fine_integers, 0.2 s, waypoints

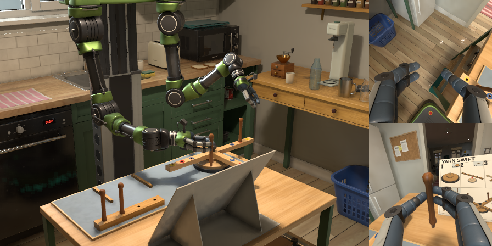R 722 -18 193, 93 37 1, 37 -93 0, 9, tips 0 -15 145, 12 12 146, -12 12 146. L 448 463 202, 45 35 -82, 62 -79 0, 43, tips 0 31 146, 12 -30 146, -12 -30 147. Base. Camera 1964 -978 847, -78 53 -34, 56 83 0
72173,-1828,19311,-19970,-3836,-20200,916,0,-1455,14484,1151,1178,14635,-1152,1165,14637,44786,46278,20154,-26699,-9207,-8382,4340,0,3065,14562,1151,-2979,14624,-1151,-2991,14679,0,0,0

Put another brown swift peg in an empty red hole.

72213,5239,19314,-19254,-4935,-19447,0,0,-819,14226,1152,656,14415,-1151,500,14366,44785,46271,20153,-26703,-9206,-8384,4372,0,3090,14567,1152,-3012,14630,-1152,-3025,14685,3,-2,0
